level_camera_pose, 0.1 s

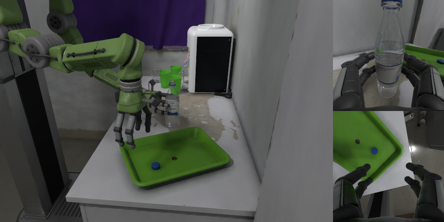R -99 387 635, 1 100 0, -39 0 -92, 79, tips 18 -48 147, 18 47 147, -18 48 147, -18 -47 147. L 20 456 992, 78 9 -62, -62 0 -78, 52, tips 18 35 146, 18 -33 146, -18 -34 146, -18 34 146. Camera 551, 0 43 90, 100 1 0
R475597409501600500461500408079t500500500i500500500m500500500r500500500 L505614498578509438438500422052t500500500i500500500m500500500r500500500

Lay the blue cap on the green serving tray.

R470593404501600500457500410080 L505614498578509438438500422038t500478494i500531491m500530492r500468490
